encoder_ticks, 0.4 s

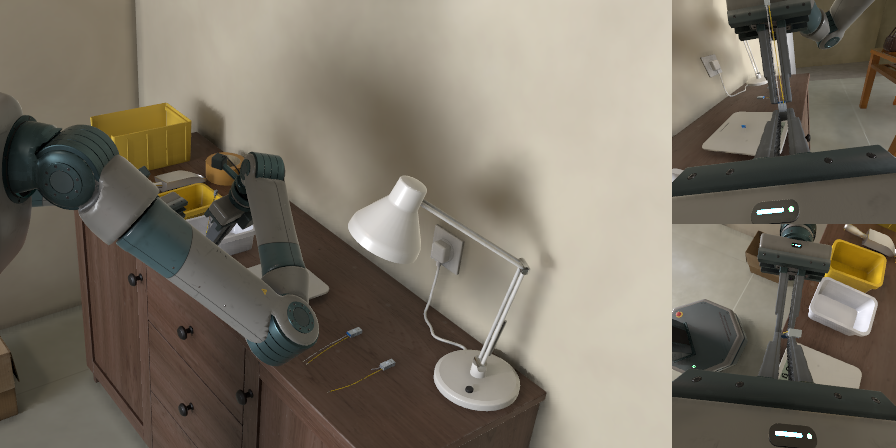R joints -2 50 11 127 77 -91 149, 455 -356 141, 27 46 -85, 86 -50 1, 12. L joints 50 -6 -72 58 -57 60 -88, 467 -335 112, -49 -84 -22, -87 50 0, 12. Torso joints 771. Camera -1080 -758 1114, 86 8 -50, 14 -99 8
2025,2619,2174,3494,2928,1014,3745,12,2616,1975,1233,2704,1396,2735,1042,12,771

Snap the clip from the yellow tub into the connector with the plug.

2025,2620,2172,3497,2925,1014,3746,0,2616,1976,1232,2705,1395,2733,1045,0,771
